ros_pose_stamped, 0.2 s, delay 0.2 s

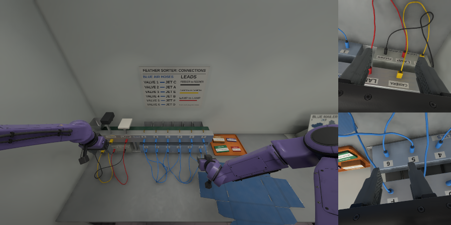R 501 -204 146, 72 0 -69, 0 100 0, 46. L 478 349 257, 20 0 -98, 0 100 0, 75. Base. Head 0 38. Camera 136 -1 786, 79 0 -62, 0 -100 0
right_pose: {position: {x: 0.5006, y: -0.2044, z: 0.1464}, orientation: {x: -0.003, y: 0.919, z: 0.000, w: 0.394}}
right_gripper: {position: 0.0458}
left_pose: {position: {x: 0.4785, y: 0.3488, z: 0.2570}, orientation: {x: -0.001, y: 0.995, z: 0.001, w: 0.101}}
left_gripper: {position: 0.0750}
base: {forward: 0.0000, left: 0.0000, turn_left: 0.000}
head: {pan: 0.000, tilt: 0.665}

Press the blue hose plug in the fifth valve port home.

right_pose: {position: {x: 0.4832, y: -0.1838, z: 0.2080}, orientation: {x: -0.004, y: 0.955, z: -0.002, w: 0.297}}
right_gripper: {position: 0.0688}
left_pose: {position: {x: 0.4786, y: 0.3499, z: 0.2568}, orientation: {x: 0.003, y: 0.995, z: 0.001, w: 0.101}}
left_gripper: {position: 0.0850}
base: {forward: 0.0002, left: 0.0000, turn_left: 0.000}
head: {pan: -0.001, tilt: 0.664}
